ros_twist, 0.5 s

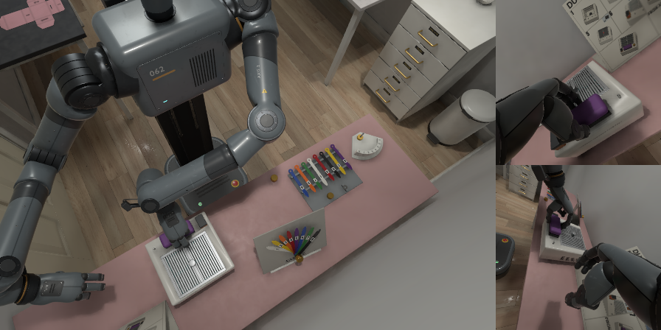R 390 -496 200, 1 0 -100, 56 83 1, 52, tips 17 12 124, 27 81 125, 6 81 125, -13 40 66. L 387 -237 125, 0 0 -100, -100 3 0, 40, tips 17 -18 123, 26 -74 125, 6 -74 124, -14 -43 57. Base. Camera 612 -144 1043, -31 23 -92, 54 84 3

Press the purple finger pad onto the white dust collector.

right_twist: {linear: {x: 0.000, y: 0.000, z: 0.000}, angular: {x: 0.00, y: 0.00, z: 0.00}}
right_gripper: {position: 0.052}
right_thumb: {thumb_x: 0.000, thumb_y: 0.000, thumb_z: 0.000}
right_index: {index_x: 0.000, index_y: 0.000, index_z: 0.000}
right_middle: {middle_x: 0.000, middle_y: 0.000, middle_z: 0.000}
right_ring: {ring_x: 0.000, ring_y: 0.000, ring_z: 0.000}
left_twist: {linear: {x: 0.000, y: 0.001, z: -0.011}, angular: {x: 0.00, y: 0.00, z: 0.00}}
left_gripper: {position: 0.025}
left_thumb: {thumb_x: 0.000, thumb_y: 0.000, thumb_z: 0.000}
left_index: {index_x: 0.000, index_y: 0.000, index_z: 0.000}
left_middle: {middle_x: 0.000, middle_y: 0.000, middle_z: 0.000}
left_ring: {ring_x: 0.000, ring_y: 0.000, ring_z: 0.000}
cmd_vel: {linear: {x: 0.000, y: 0.000}, angular: {z: 0.000}}
